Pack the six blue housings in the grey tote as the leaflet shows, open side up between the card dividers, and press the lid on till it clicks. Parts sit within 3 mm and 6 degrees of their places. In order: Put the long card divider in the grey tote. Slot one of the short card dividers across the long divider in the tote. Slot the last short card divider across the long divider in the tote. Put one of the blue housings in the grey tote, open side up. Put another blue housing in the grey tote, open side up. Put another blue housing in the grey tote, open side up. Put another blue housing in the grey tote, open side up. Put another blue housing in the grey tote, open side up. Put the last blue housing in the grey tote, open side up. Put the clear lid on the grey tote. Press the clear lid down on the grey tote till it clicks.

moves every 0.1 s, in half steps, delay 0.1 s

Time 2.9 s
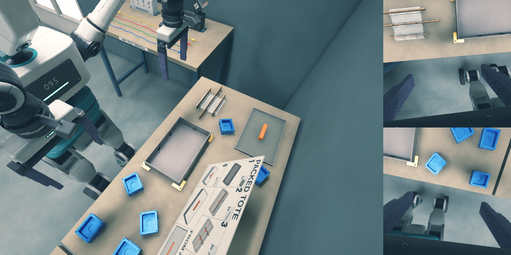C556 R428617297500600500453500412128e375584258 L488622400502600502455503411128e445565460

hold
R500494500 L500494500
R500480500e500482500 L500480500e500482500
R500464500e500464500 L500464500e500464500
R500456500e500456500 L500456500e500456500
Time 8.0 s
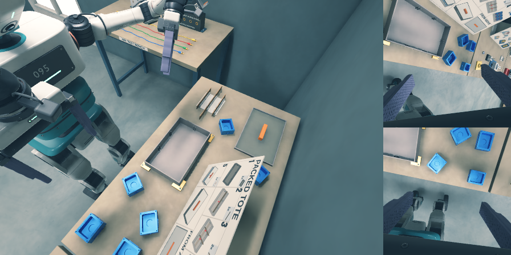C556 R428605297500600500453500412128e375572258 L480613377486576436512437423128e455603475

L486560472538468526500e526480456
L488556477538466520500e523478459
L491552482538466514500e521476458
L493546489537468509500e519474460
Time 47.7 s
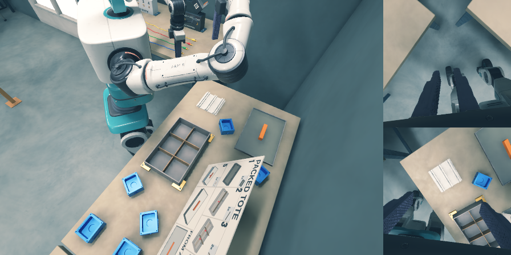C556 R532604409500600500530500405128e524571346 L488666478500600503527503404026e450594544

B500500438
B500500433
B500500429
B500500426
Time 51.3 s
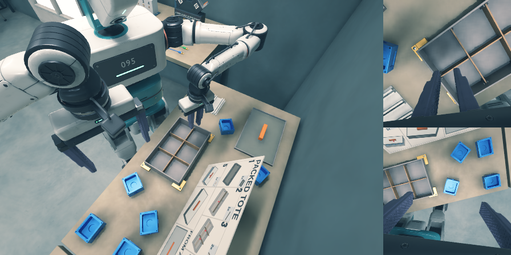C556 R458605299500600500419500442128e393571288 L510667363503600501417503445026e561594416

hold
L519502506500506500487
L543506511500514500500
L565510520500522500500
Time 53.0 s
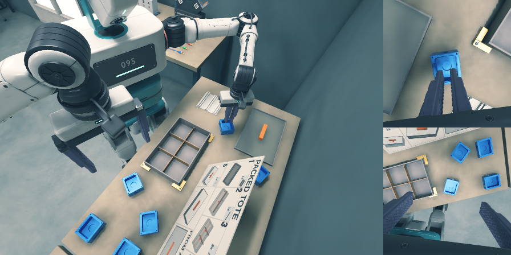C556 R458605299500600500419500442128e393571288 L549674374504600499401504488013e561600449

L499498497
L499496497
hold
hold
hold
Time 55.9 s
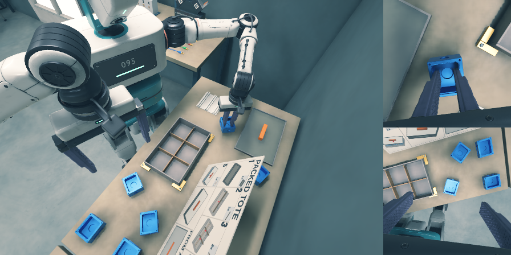C556 R458605299500600500419500442128e393571288 L550679374504600500401503488025e561601448

L458436466500516500500
L436458449500524500500e509476430
L426478441500528500500
L425490439500530500500
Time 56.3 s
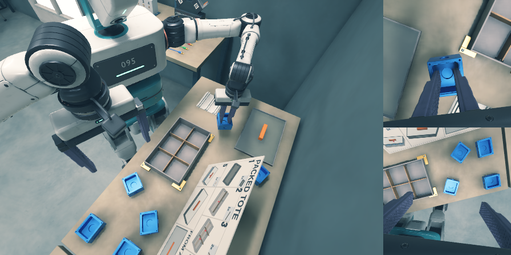C556 R458605300500600500419500442128e393571288 L541666367504600499400504500025e562596440

L423500438499530502500
L421504438499530502500
L420506440500530500500e486494405
L420508441500530500500e479496407
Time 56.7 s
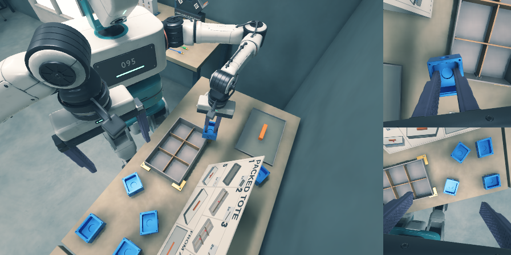C556 R458604299500600500419500442128e393571288 L524665353503600499403503523025e562595419

L424510443497530501500e471502411
L429514444497528501500e470506422
L447512456497520501500e470502436
L463510472500514500500
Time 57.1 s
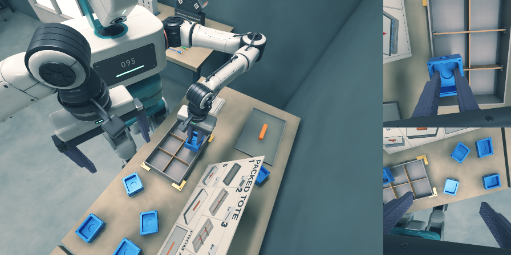C556 R458604299500600500419500442128e393571288 L507668341503600498410503544025e556595398

L481504486
hold
L500498500
hold
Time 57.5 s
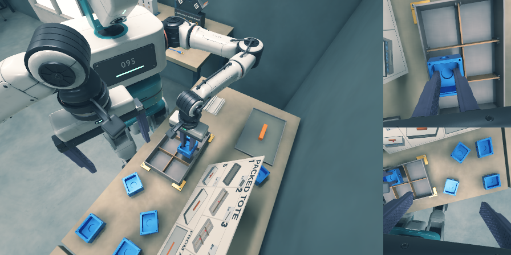C556 R458605299500600500419500442128e393571288 L502670337503600498413503549025e552595392

L500500500
L501508498500502500500
L501520498
L500532500
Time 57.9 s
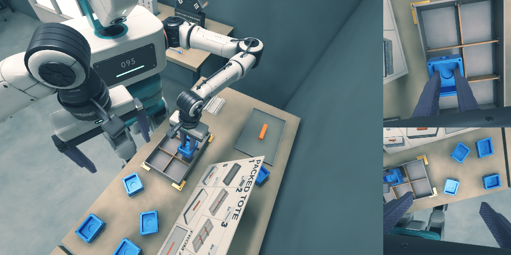C556 R458604299500600500419500442128e393571288 L502670336502600498413503550025e552596392

L499542502
L499542502
L500534500
L500524500
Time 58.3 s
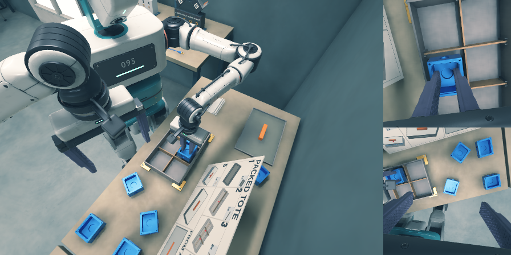C556 R458605299500600500419500442128e393571288 L502679337502600498414503550025e552601392

L500516500500500500490
L500508500500500500490
L501504498498500499490
hold
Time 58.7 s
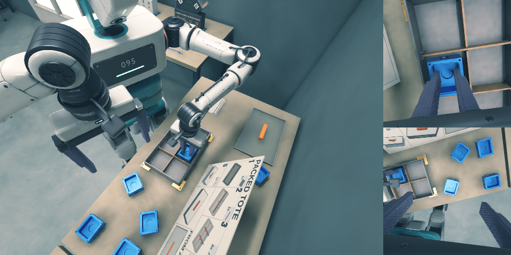C556 R458605299500600500419500442128e393571288 L502683337502600498413503550025e552603392

hold
hold
hold
hold
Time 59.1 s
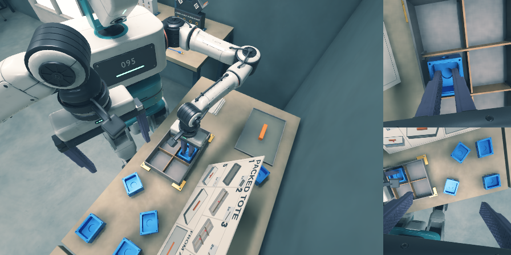C556 R458605299500600500419500442128e393571288 L502683336503600497413504550015e552603392

hold
R496522501500500500460e485500500 L499496502
R491546503500502500460e471500499 L499490502
R488570505500504500460e460500500 L506476502500500500503
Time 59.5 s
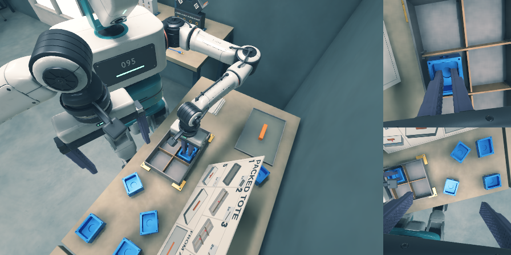C556 R457608300500600500419500442128e392571288 L502683337503600497413504550015e552603392

R486586504500504500500e458500500 L518464502
R484596505500504500460e462516494 L550464507
R484602505501506498460e470536489 L582472513502500501495
R484606505500506500460e477546487 L600474516
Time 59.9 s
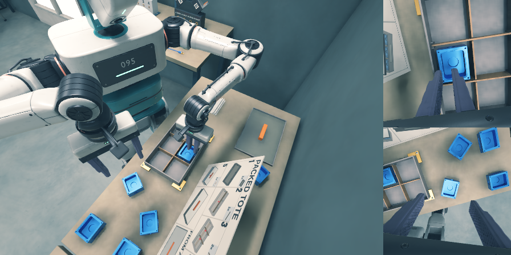C556 R454627301500600500417499445076e384572287 L509676338503600497414504550018e555599396

R486606506500504500460e481544488 L602472515
R486604506500504500467e485554487 L600472516500500500505
R486602506500504500500e485552489 L593474517
R486598506501504498500 L574480513
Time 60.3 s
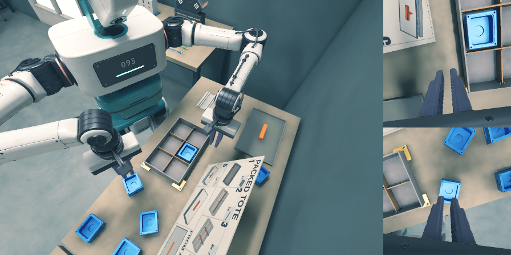C556 R450651302500600500415499448013e380583284 L532670341502600497414503550013e560597411

R486590504501504498500 L552486508
R486574504500504500500 L527492502
R488552505500504500500 L508498500
R495526503
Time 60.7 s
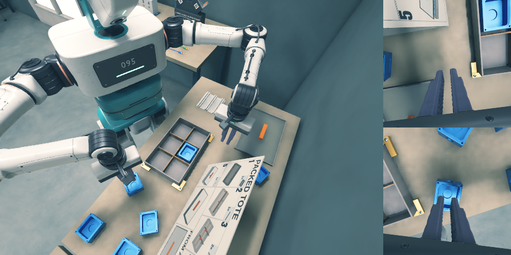C556 R447669303500600500413500451013e377592283 L541667343502600497414503550013e561596417

hold
R500500500
hold
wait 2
R500516500
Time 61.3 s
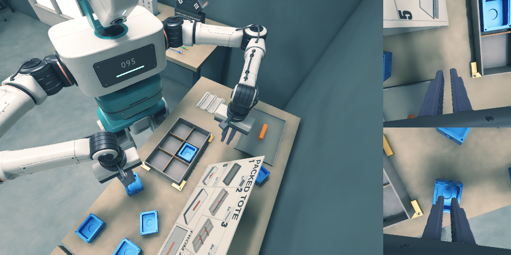C556 R447671303500600500413500451013e377594283 L541667343502600497414503550013e561596416

R499532502
R499538502
R500538500
R500534500
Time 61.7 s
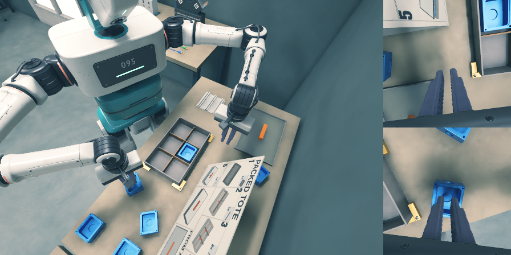C556 R447678304500600500413500451013e377597283 L541667343502600497414503550013e561596416

R500526500500500500516
R498516499
R500508500
hold
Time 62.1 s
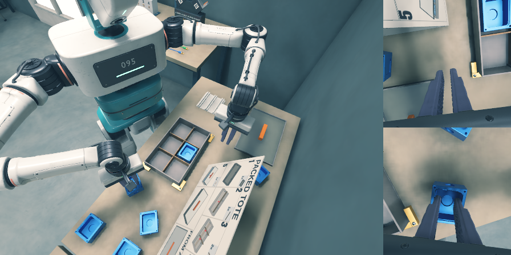C556 R447682304500600500413500451025e378600283 L541667343502600497414503550013e561596416

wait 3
R500500500
R500494500
R500476500
R502454501e497474501
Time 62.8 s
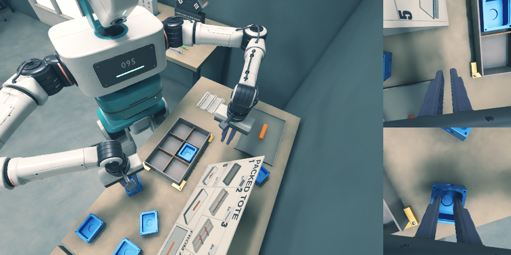C556 R447682304500600500413500451025e378600283 L541667343502600497414503550013e561596416

R507432511e504462501
R513422527e516460501
R526442552
R536470572
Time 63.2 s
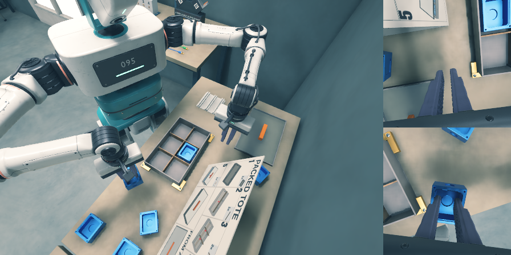C556 R449667308500600500413500451025e379593283 L541667343502600497414503550013e561596416

R534490565
R526498546
R514500523
hold
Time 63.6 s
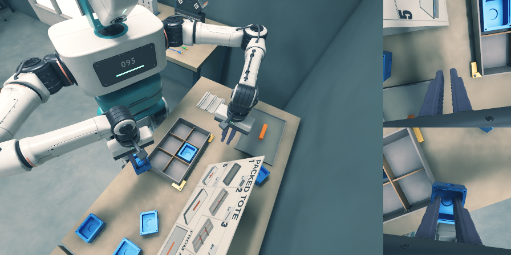C556 R455665320500600500413500451025e392590283 L541667343502600497414503550013e561596416

hold
hold
hold
B500500502
B500500504
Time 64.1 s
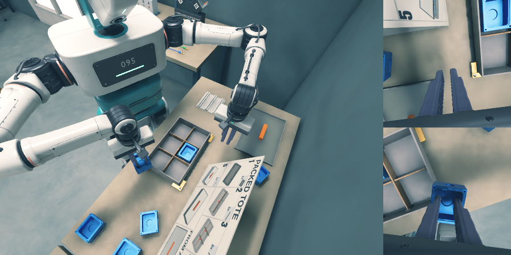C556 R455665320500600500413500451025e392590283 L541667343502600497414503550013e561596416

B500500505
B500500507
B500500509
B500500510
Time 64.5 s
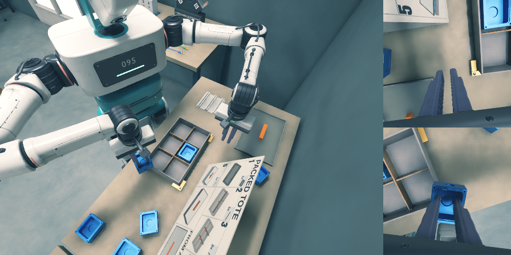C556 R457665321500600500413500450025e394590282 L542667345502600497413503549013e561596419

B500500511
B500500513
B500500514
B500500515
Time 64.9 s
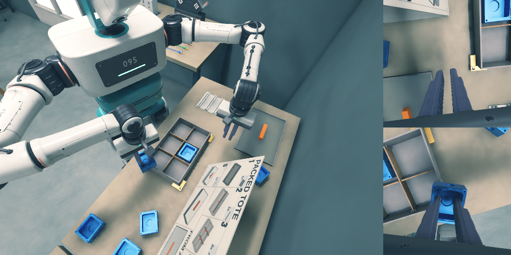C556 R460665322500600500415500447025e399590281 L544667349502600497411503546013e561596423

B500500516
B500500516
B500500517
B500500517
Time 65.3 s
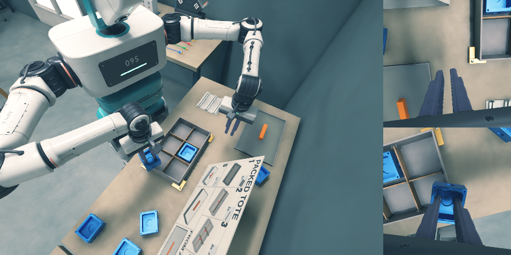C556 R464665323500600500418500443025e405590280 L547667354502600498409503541013e560596429

B500500517
B500500517
B500500517
B500500516
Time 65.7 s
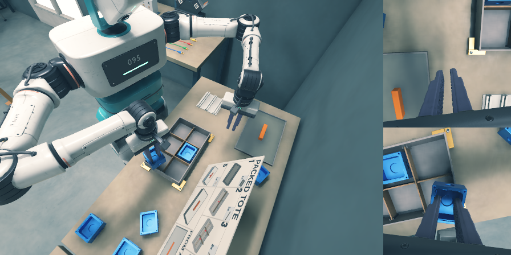C556 R468665325500600500421500439025e411590279 L549667360502600498407503537013e558596436

B500500516
B500500515
B500500514
B500500512
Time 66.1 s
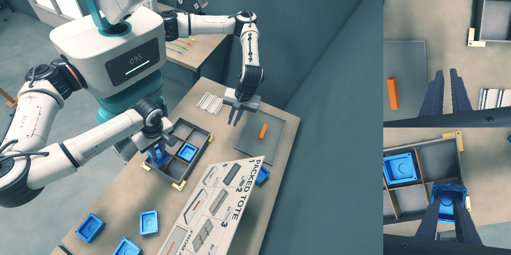C556 R472665327500600500424500435025e418590278 L551667366503600498405503532013e556596443

B500500511
B500500510
B500500508
B500500506
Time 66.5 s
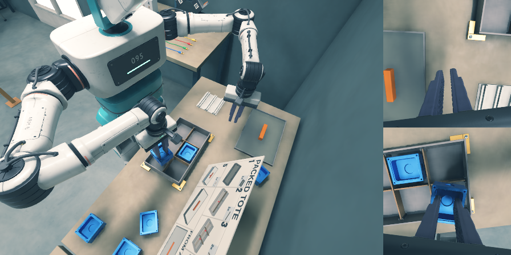C556 R475665329500600500427500432025e422590278 L552667371503600498404503529013e555596447

B500500505
hold
B500500502
B500500509
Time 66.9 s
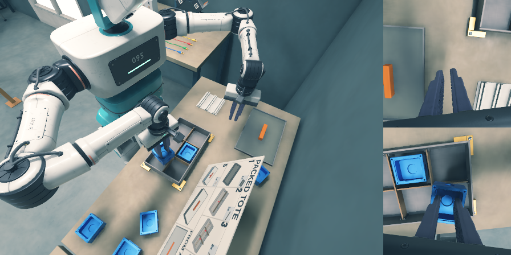C556 R476665329500600500428500431025e424590277 L553667373503600498404503527013e554596449

B500500523
R501498503 L501498503 B500500539
B500500552
R501498503 L501500503 B500500561
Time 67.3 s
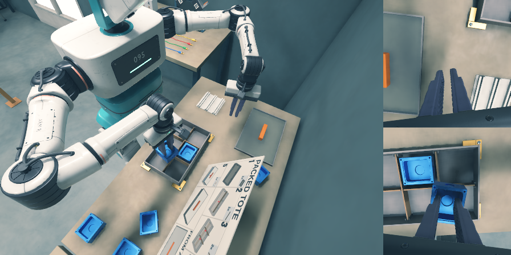C556 R481665332500600500432500426025e432590277 L555667381503600498402503521013e551596457

R501498503 B500500567
L499500502500498500500 B500500569
B500500566
B500500559
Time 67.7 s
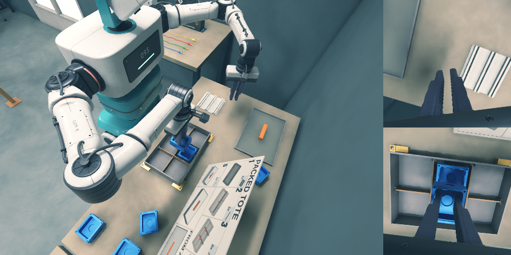C556 R494665345500600500448500414025e458590281 L557667407503600499400503500013e539596481

B500500548
L501500498 B500500534
R499498497 B500500518
L499500496
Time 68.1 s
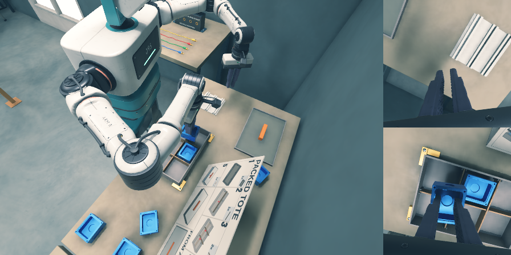C556 R503665355500600500462500408025e477590287 L556667426503600499401503485013e526596496

R499500497 L499500496500502500500
hold
hold
hold
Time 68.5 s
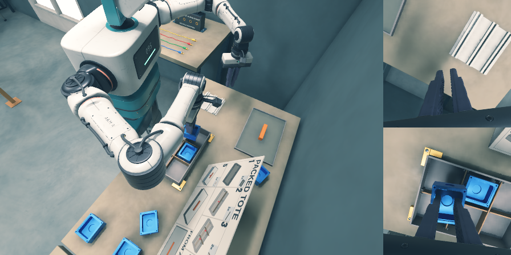C556 R503665355500600500462500407025e477590287 L556667426503600499401503485013e525596497

R497494501500492500500
R496494505500484500500
R493496508500474500500
R491498508500466500500
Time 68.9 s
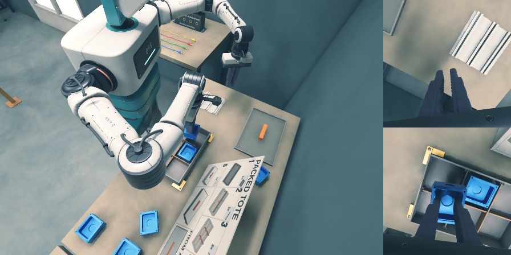C556 R503665356500600500468500405025e477590287 L556667426503600499401503485013e525596497

R493498508500464500500
R493498510500464500500
R490498512500464500500
R491498510500462500500
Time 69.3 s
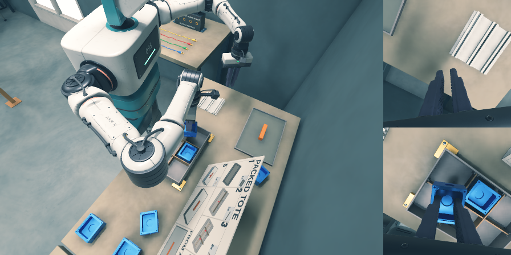C556 R501665358500600500494500400025e479591288 L556667427503600499401503485013e525596497

R491498510500462500500
R491498510500464500500
R491498510500464500500
R491500510500462500500e508494509
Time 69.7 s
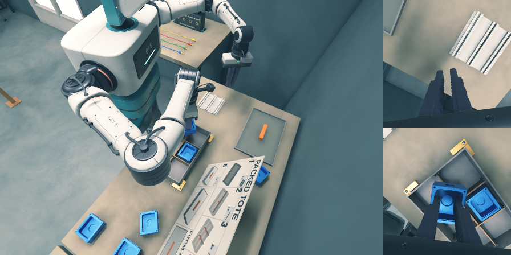C556 R499664360500600500523500403025e480591289 L556667427503600499401503485013e525596497

R491500510500462500500
R493500510500464500500
R492502512500464500500
R493504510500464500500
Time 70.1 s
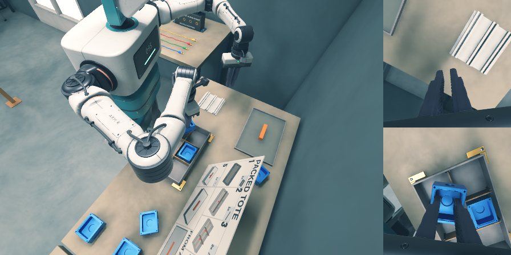C556 R498665362500600500549500413025e481591290 L556667427503600499401503485013e525596497

R491504510500464500500
R491504510500462500500
R491506510500464500500
R491508510500466500500
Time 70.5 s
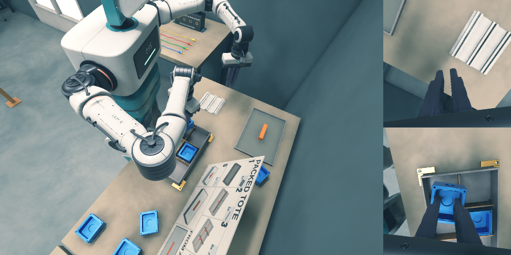C556 R497666364500600500572500431025e483592292 L556667427503600499401503485013e525596497

R493506508500472500500
R496504505500482500500
R497502501500490500500
hold
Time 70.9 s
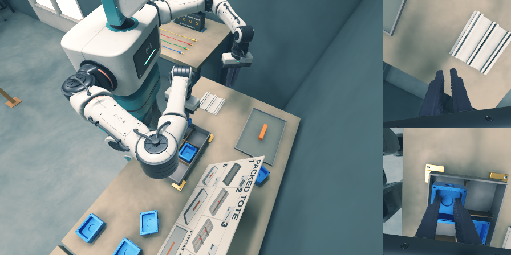C556 R496667366500600500585500447025e484593293 L556667427503600499401503485013e525596497

R500498500
hold
R500500500
R500506500
R500516500
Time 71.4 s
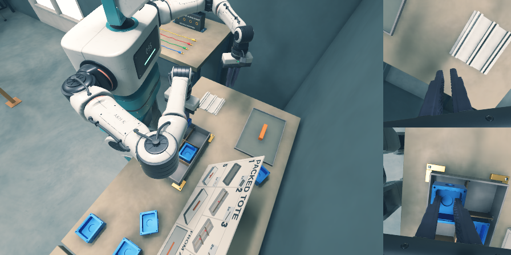C556 R495668366500600500586500449025e484593293 L556667427503600499401503485013e525596497

R502530501
R501540503e505516504
R500540500
R501534498
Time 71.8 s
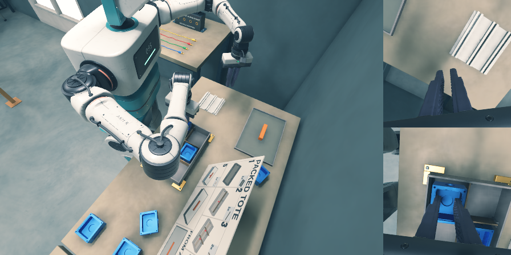C556 R496675366500600500586500449025e485597294 L556667427503600499401503485013e525596497

R500524500
R498516499500500500490
R500510500500500500490
R500506500500500500490
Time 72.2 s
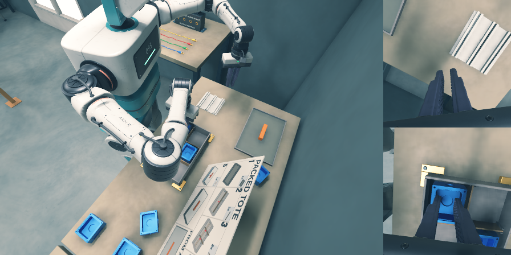C556 R496680366500600500586500449025e485600294 L556667427503600499401503485013e525596497

hold
hold
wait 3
R500500500500502500503
L499496502
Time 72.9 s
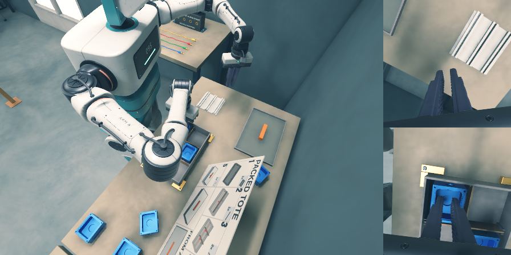C556 R496681366500600500586500448015e485600294 L556667427503600499401503485013e525596497

R500496500 L495484515
R500490500500500500495 L492470533
R501474503 L488460551
R503462503500504500500 L485458562
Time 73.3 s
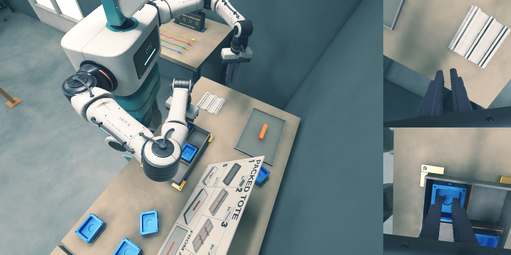C556 R496679366500600500585500448018e485600294 L554662431504600499401503485013e523595500

R506458508500516500505 L487462557
R511460512499530502500 L491470541
R515462513499534502500 L495484522
R513464510500534500500 L500496506
